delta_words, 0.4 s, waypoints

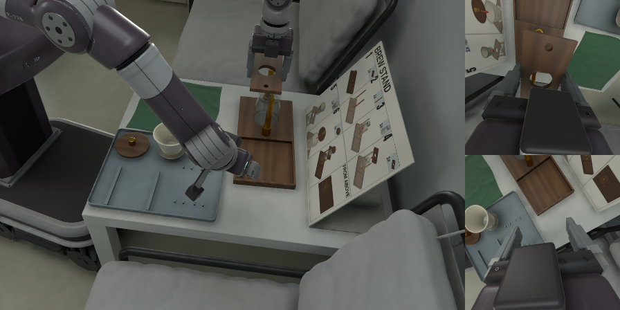R 50 685 593, 27 81 52, 89 0 -46, 92. L 132 655 883, -1 100 0, -100 -1 9, 79. Base. Camera 844, 5 74 67, 100 -6 0

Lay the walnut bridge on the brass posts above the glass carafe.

R left 1 near 1 tipaway 0 L right 16 down 8 away 4 ccw 1 close 10 B500500500
